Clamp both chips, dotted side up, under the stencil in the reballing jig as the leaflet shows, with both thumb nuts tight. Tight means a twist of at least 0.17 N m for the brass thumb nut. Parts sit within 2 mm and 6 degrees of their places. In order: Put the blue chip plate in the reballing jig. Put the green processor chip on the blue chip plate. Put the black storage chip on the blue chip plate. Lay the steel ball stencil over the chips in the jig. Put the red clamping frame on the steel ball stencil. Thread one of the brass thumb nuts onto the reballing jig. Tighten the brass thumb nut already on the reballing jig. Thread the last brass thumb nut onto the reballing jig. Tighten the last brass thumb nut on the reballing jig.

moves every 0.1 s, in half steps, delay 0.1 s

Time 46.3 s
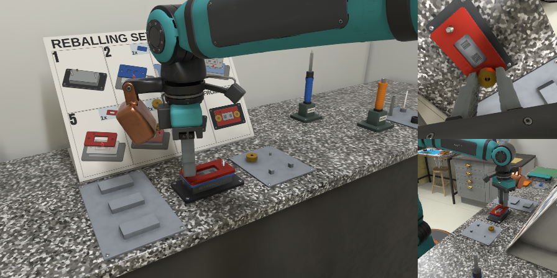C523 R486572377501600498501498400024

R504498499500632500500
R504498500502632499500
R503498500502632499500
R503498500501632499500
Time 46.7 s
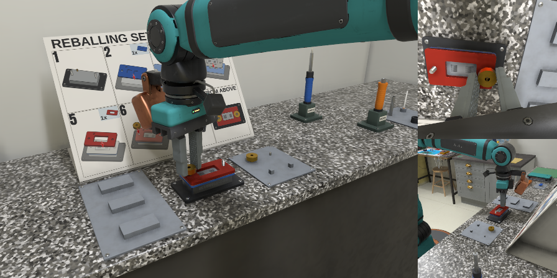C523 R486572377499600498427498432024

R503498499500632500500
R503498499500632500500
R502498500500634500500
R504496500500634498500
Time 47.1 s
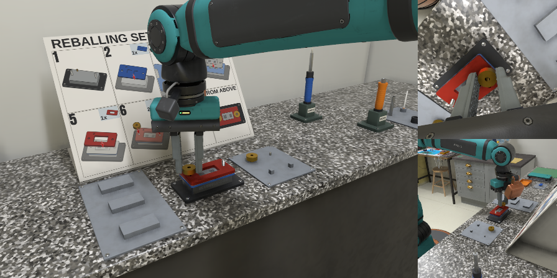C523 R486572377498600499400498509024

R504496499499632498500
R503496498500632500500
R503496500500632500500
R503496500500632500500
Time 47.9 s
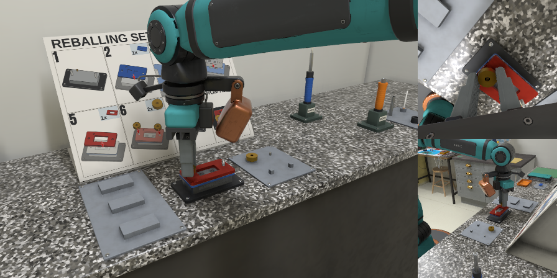C523 R486572377499600502519499598024

R502496499500542500500
hold
hold
hold
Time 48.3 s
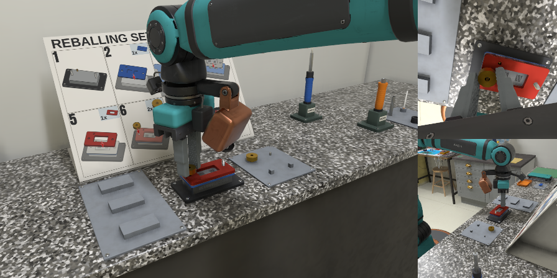C523 R486572377500600502555499584024

R503496501500454500514
R503496501500406500507
R503496501500372500500
R502498499500368500500
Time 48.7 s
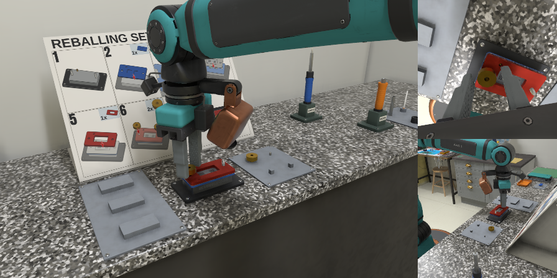C523 R486572378500600502533499594035

R502498498500368500500
R502498498500368500500
R502496499502368501500
R501496498502368501500
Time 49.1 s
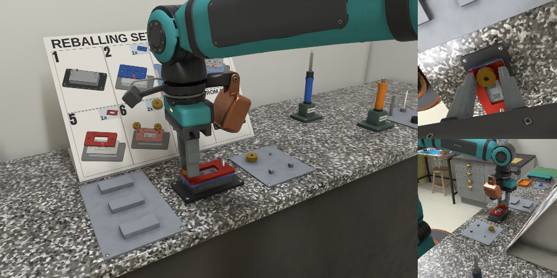C523 R486572378499600500452499588031

R501496498502368501500
R502498499500368500500
R502498499500368500500
R501498498500368500500
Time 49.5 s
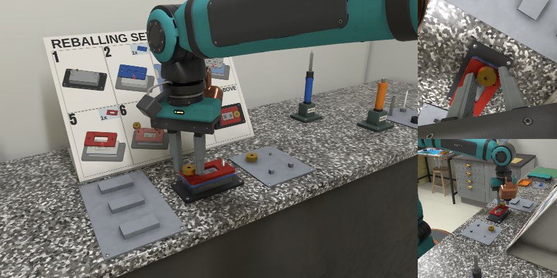C523 R486572378499600499403499524031

R502496498502368502500
R502496498502368500500
R503496499500368500500
R504498498500368500500
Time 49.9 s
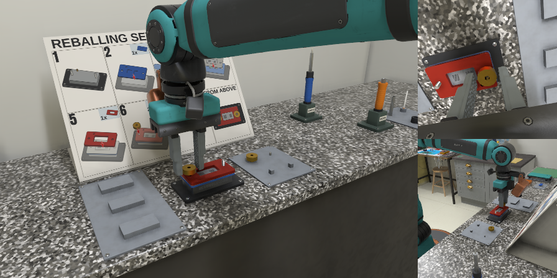C523 R486572378499600499417499444031

R504498499499368501500
R503498498500368500500
R502498499500368500500
R502498500500368500500
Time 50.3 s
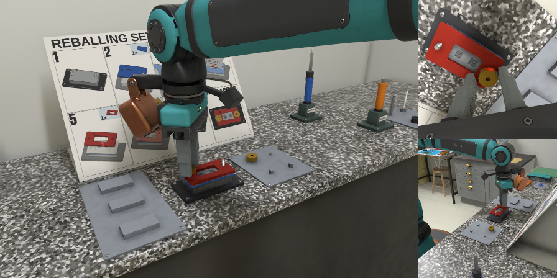C523 R486572377500600499486499401031

R502498498500370500500
R502498499500370500500
R501498498500368500500
R503498500500368500500
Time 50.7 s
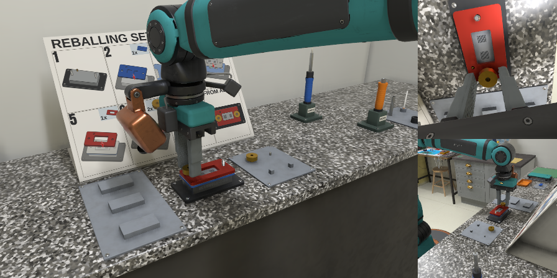C523 R486572377501600500571499430031

R502498499500368500500
R502496499500376500500
R502496499500414500500
R502498500500458500500
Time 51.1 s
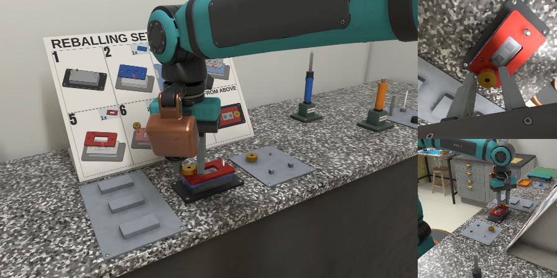C523 R486572378501600501600499494031

R502498498
hold
hold
R502498498500548500469
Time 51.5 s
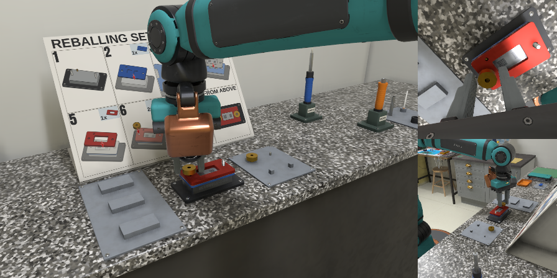C523 R486572378501600501599499513031

R500498498500594500500
R502498498500626500500
R502498498500632500500
R501498497500632500500
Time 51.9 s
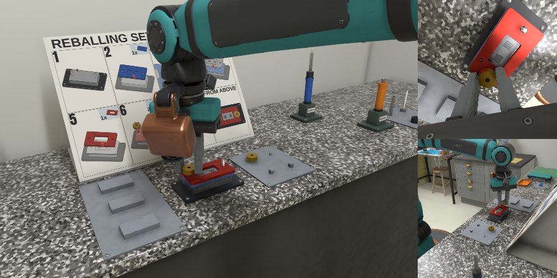C523 R486572378501600500595499468023

R502498499500632500500
R500498500499632501500
R500498500500632503500
R500498500501632503500
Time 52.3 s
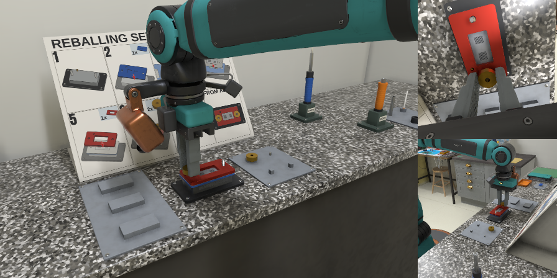C523 R486572377502600499540498408023

R500496500502632500500
R500496500502632500500
R500496500502632500500
R500498500503632501500
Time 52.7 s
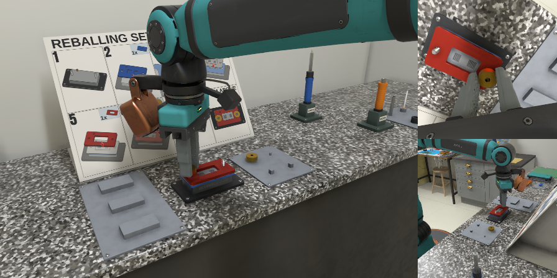C523 R486572377500600498459498409023

R500498500501632502500
R500498500501632501500
R502498501502632501500
R502498501502632501500
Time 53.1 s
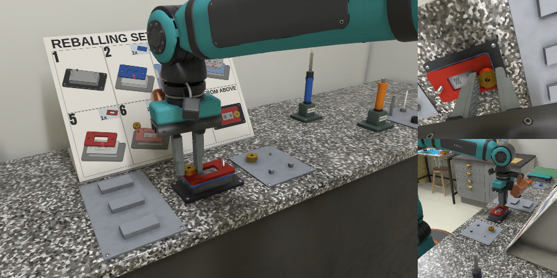C523 R486572377499600498405498469023

R502498502500632500500
R502498502500632500500
R503498501500632500500
R503498501502632499500
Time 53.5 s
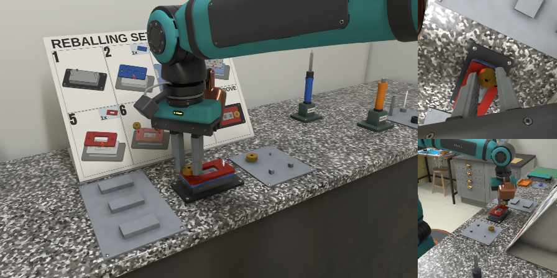C523 R486572377498600500413498549023

R503498500501632499500
R504498501500632500500
R504498500500632500500
R504498501500632500500
